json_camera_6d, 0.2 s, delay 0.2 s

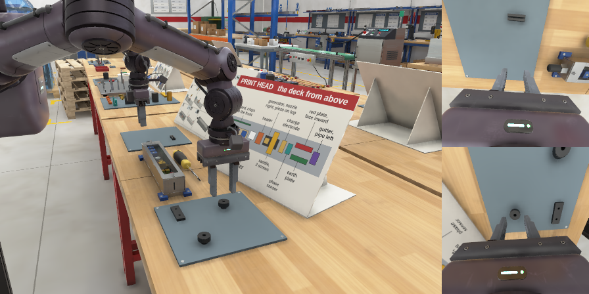R 5 98 830, 0 94 34, -93 13 -36, 38. L -282 -92 1267, 0 94 34, 36 31 -88, 36. Base. Camera 1329, 0 -94 -34
{"right": {"position": [0.005, 0.098, 0.830], "rotation": [0.377, 0.317, -0.870, -0.926, 0.126, -0.355], "gripper": 0.038}, "left": {"position": [-0.282, -0.092, 1.267], "rotation": [0.934, -0.124, 0.334, 0.356, 0.313, -0.880], "gripper": 0.036}, "base": [0.000, 0.000, 0.000]}

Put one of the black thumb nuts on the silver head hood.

{"right": {"position": [0.008, 0.109, 0.829], "rotation": [0.376, 0.313, -0.872, -0.927, 0.129, -0.353], "gripper": 0.038}, "left": {"position": [-0.283, -0.092, 1.267], "rotation": [0.934, -0.124, 0.334, 0.356, 0.312, -0.881], "gripper": 0.036}, "base": [0.000, 0.000, 0.000]}
